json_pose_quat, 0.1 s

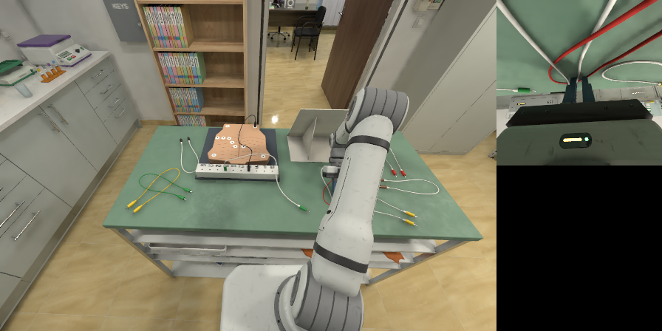R 443 -217 16, -70 2 -71, -3 -100 0, 10. Base. Head 0 48. Camera 2 150 690, 67 0 -74, 0 -100 0
{"arm": {"position": [0.443, -0.217, 0.016], "rotation": [0.007, -0.924, 0.012, 0.381], "gripper": 0.010}, "base": [0.000, 0.000, 0.000], "head": [-0.001, 0.838]}

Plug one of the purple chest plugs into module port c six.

{"arm": {"position": [0.443, -0.230, 0.015], "rotation": [0.006, -0.925, 0.011, 0.380]}}
